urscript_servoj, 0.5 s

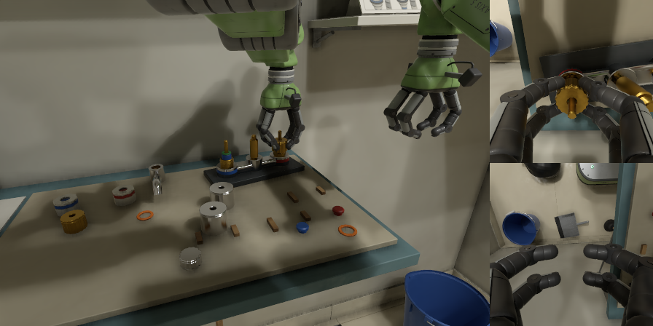R joints 13 -37 90 59 121 147 18, 425 -278 138, 0 0 -100, 0 100 0, 26, tips 19 -21 131, 18 21 131, -18 21 130, -18 -21 130. L joints -25 46 20 25 36 -111 -28, 620 -60 80, 0 0 -100, -2 100 0, 15, tips 19 16 145, 18 -16 145, -18 -16 145, -18 18 146. Torso joints 789. Base. Camera -35 187 336, 89 -21 -41, -24 -97 -3
servoj([0.2259, -0.6415, 1.5693, 1.0301, 2.1048, 2.5636, 0.3110]) # right
rq_move(202) # right
set_thumb([0.019, -0.021, 0.131]) # right
set_index([0.018, 0.021, 0.131]) # right
set_middle([-0.018, 0.021, 0.130]) # right
set_ring([-0.018, -0.021, 0.130]) # right
servoj([-0.4429, 0.8081, 0.3430, 0.4365, 0.6286, -1.9294, -0.4867]) # left
rq_move(224) # left
set_thumb([0.019, 0.016, 0.145]) # left
set_index([0.018, -0.016, 0.145]) # left
set_middle([-0.018, -0.016, 0.145]) # left
set_ring([-0.018, 0.018, 0.146]) # left
set_torso([0.789])
set_base([0.000, 0.000, 0.0000])

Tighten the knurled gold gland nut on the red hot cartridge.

servoj([0.2258, -0.6399, 1.5685, 1.0288, 2.1050, 2.5635, 0.3111]) # right
set_thumb([0.019, -0.022, 0.131]) # right
set_index([0.018, 0.022, 0.131]) # right
servoj([-0.4422, 0.8379, 0.2433, 0.5324, 0.6513, -1.9755, -1.5852]) # left
rq_move(254) # left
set_thumb([0.018, 0.003, 0.140]) # left
set_index([0.018, 0.007, 0.135]) # left
set_middle([-0.018, 0.005, 0.136]) # left
set_ring([-0.018, -0.008, 0.134]) # left
